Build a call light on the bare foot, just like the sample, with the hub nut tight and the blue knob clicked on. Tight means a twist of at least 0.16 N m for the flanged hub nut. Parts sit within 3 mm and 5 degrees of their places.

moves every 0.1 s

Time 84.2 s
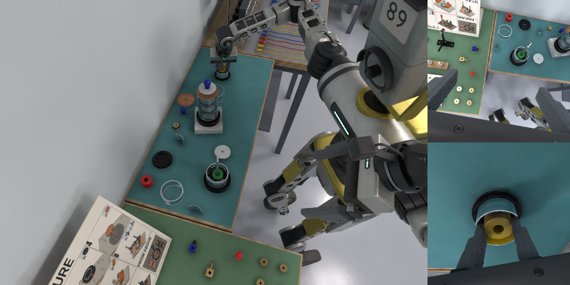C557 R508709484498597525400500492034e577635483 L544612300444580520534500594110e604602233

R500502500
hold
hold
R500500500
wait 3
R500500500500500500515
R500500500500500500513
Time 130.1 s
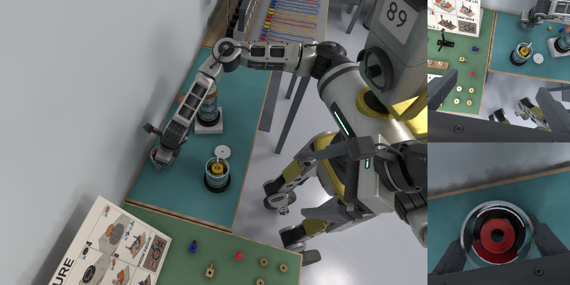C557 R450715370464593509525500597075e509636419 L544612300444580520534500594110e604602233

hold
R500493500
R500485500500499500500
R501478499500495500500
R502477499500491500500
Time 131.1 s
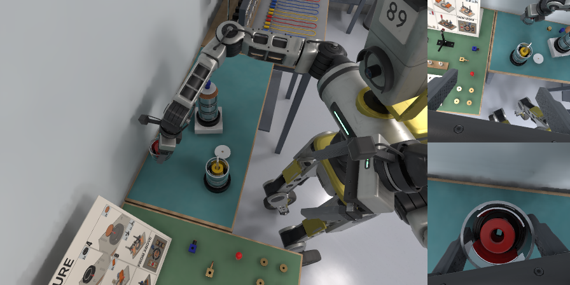C557 R452699369462593496489500599075e511628428 L544612300444580520534500594110e604602233

R506485496500481499500
R507485496500481500500
R508486496500482500500
R507486496500482500500
R507486496500481500500e504492508
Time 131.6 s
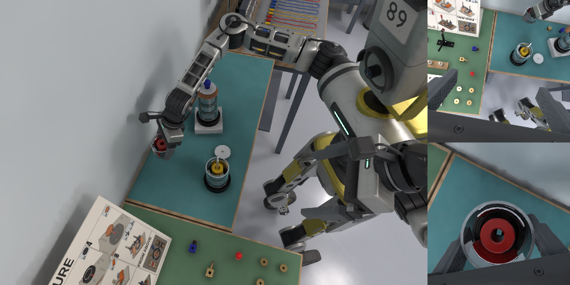C557 R456691367466593484455500589075e513625434 L544612300444580520534500594110e604602233

R508486495500481500500e504493508
R510486496500481499500
R511486496500481499500
R510487495500482500500
R510487494500482500500
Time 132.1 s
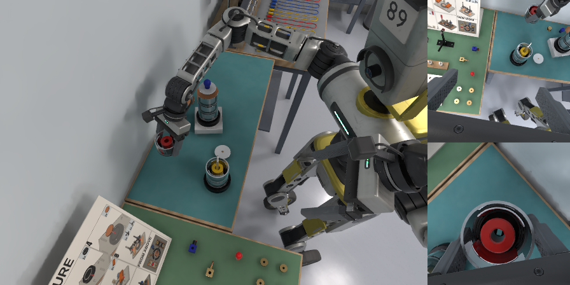C557 R461684364474593473427500568075e515623438 L544612300444580520534500594110e604602233

R511488494500481500500
R512488495500481500500
R513488495500482500500
R513489495500482500500
R513490496500481500500
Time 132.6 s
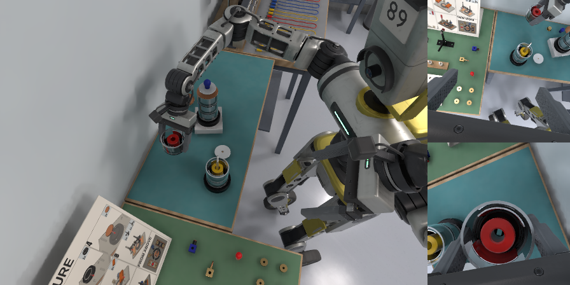C557 R468677361485593466408499539075e516623440 L544612300444580520534500594110e604602233

R513490496500481500500
R513489495499481500500
R513490495500481499500
R513491495500482499500
R514491495500483500500
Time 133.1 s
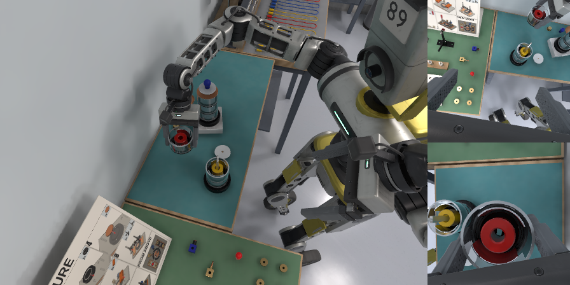C557 R475672359498593462400500504075e516623440 L544612300444581520534500594110e604602233

R514491496500485500500
R515491496500487500500
R515490496500489500500e501494500
R514491496500493500500e501494500
R512493496500496500500e501495500
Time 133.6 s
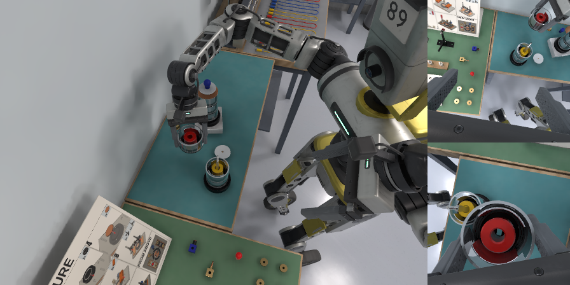C557 R483668357505593463401500484075e516621440 L544612300444580520534500594110e604602233

R507495498
hold
hold
hold
R507501496
R516501491
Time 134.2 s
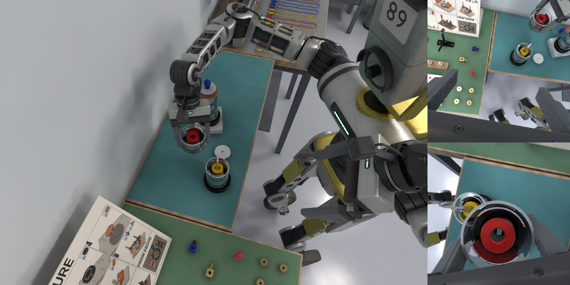C557 R484667357506593463401500484075e516620440 L544612300444581520534500594110e604602233

R526501487
R531501484500499500500
R531501484
R527501486
R518504491
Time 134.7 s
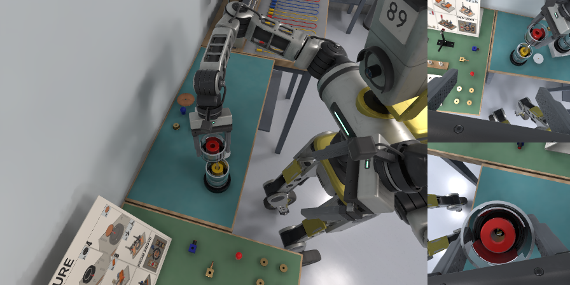C557 R500668349506593463401499483075e516619438 L544612300444581520534500594110e604602233

R508508495
R503509499
R501508500
hold
hold
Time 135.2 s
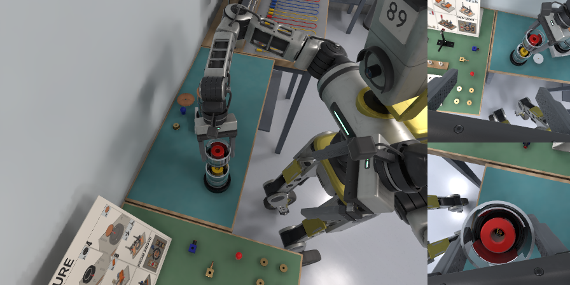C557 R502671347506593463401500483075e516620438 L544612300444581520534500594110e604602233

hold
R500508500
R500516501
R500518500
R500515499
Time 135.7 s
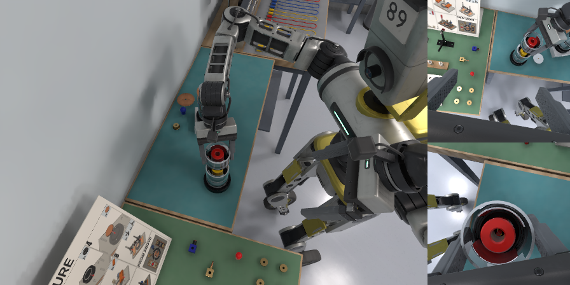C557 R502677347506593463401500483075e515623438 L544612300444581520534500594110e604602233

R500512500
R500509500e500500500
hold
R500501499
hold
hold
